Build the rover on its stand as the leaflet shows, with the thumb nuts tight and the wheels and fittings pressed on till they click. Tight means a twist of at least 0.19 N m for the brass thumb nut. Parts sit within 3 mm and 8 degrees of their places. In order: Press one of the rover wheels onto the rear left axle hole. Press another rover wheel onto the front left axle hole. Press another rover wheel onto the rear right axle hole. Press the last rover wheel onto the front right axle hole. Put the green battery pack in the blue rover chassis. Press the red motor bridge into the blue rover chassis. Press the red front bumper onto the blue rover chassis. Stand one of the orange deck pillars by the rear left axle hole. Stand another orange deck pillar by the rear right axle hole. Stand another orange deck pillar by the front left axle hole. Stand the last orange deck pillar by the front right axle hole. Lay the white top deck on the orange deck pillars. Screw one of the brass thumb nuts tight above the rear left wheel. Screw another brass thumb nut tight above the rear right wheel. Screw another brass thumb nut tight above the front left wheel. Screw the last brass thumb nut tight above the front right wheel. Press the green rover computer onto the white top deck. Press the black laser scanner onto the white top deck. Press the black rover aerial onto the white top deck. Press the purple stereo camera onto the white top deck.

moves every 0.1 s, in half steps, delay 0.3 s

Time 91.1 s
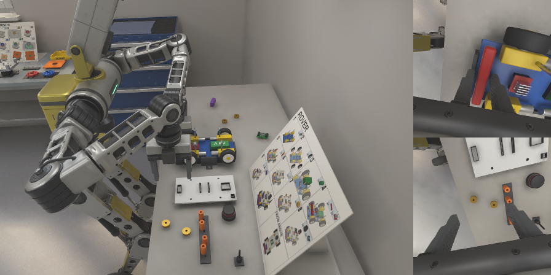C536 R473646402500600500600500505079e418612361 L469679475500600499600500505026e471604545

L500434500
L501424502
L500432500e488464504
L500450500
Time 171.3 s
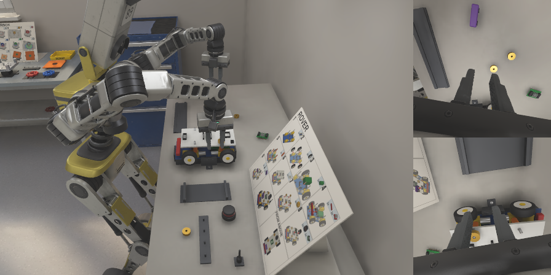C536 R502661445500600501404500473039e450580399 L507647549500600499596500471026e465615603

R464534405498430501500e450548417
R463534404500430500500e444552422
R464534405500430500500e439556428
R464534405499430498500e435552439
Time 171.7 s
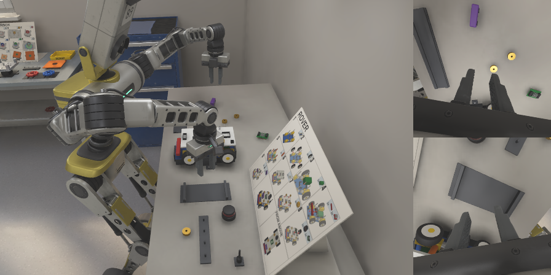C536 R494669424500600501431500427039e440588380 L507647549500600499596500471026e465615603

R464534405499430498500e432556447
R466532407498430501500
R470528421498440501500
R478522441500456500500
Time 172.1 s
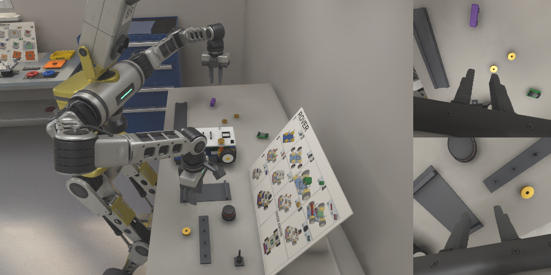C536 R486676403500600500478501402039e425601365 L507647549500600499596500471026e465615603

R488512466500476500500
hold
R500500500
hold
